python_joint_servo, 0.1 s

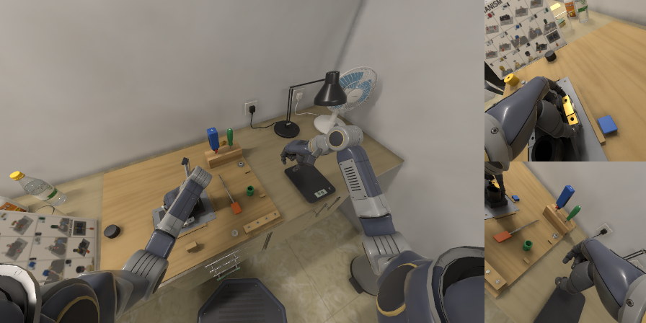R joints 47 42 -51 93 52 -84 -23, 524 -201 234, -1 1 -100, 76 65 0, 19, tips 15 23 125, 15 71 126, 6 43 74, -10 40 66, -21 39 59. L joints 12 24 -35 69 -24 -105 135, 480 267 58, 24 11 -97, 41 -91 0, 46, tips 16 -4 124, 15 -87 125, 6 -45 62, -10 -41 56, -22 -41 51. Torso joints 671. Base. Head -2 50. Camera 111 -3 758, 64 -2 -77, -3 -100 0
right.servo_j([0.824, 0.730, -0.890, 1.626, 0.906, -1.465, -0.402])
right.gripper.move(0.019)
right.move_thumb(0.015, 0.023, 0.125)
right.move_index(0.015, 0.071, 0.126)
right.move_middle(0.006, 0.043, 0.074)
right.move_ring(-0.010, 0.040, 0.066)
right.move_little(-0.021, 0.039, 0.059)
left.servo_j([0.211, 0.413, -0.608, 1.208, -0.411, -1.831, 2.349])
left.gripper.move(0.046)
left.move_thumb(0.016, -0.004, 0.124)
left.move_index(0.015, -0.087, 0.125)
left.move_middle(0.006, -0.045, 0.062)
left.move_ring(-0.010, -0.041, 0.056)
left.move_little(-0.022, -0.041, 0.051)
torso.move(0.671)
base.move(0.000, 0.000, 0.000)
head.move(-0.033, 0.871)

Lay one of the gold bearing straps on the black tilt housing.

left.servo_j([0.211, 0.413, -0.607, 1.208, -0.411, -1.830, 2.348])
left.gripper.move(0.054)
left.move_thumb(0.016, 0.002, 0.124)
left.move_index(0.015, -0.095, 0.125)
left.move_middle(0.006, -0.044, 0.065)
left.move_ring(-0.010, -0.040, 0.058)
left.move_little(-0.021, -0.041, 0.052)
head.move(-0.032, 0.871)
